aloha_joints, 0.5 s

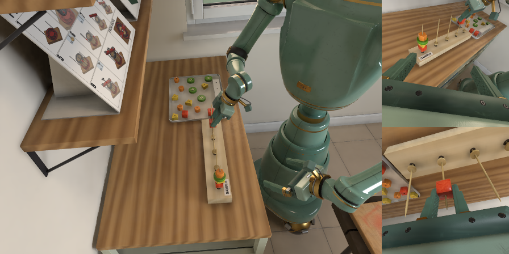R joints 22 22 -43 108 47 -128 -56, 436 -196 908, 37 -29 -88, 61 79 0, 27. L joints 32 33 -28 76 128 -89 -55, 486 162 972, 5 -89 -45, -100 -5 0, 110. Torso joints 430. Camera 986 400 1719, -41 -56 -72, -77 64 -6
[0.558, 0.578, -0.492, 1.322, 2.241, -1.551, -0.967, 1.00, 0.389, 0.376, -0.746, 1.889, 0.812, -2.230, -0.975, 0.25, 0.430]

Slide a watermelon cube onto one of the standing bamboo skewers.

[0.558, 0.578, -0.492, 1.322, 2.241, -1.551, -0.967, 1.00, 0.391, 0.390, -0.775, 1.856, 0.778, -2.160, -0.988, 0.22, 0.430]
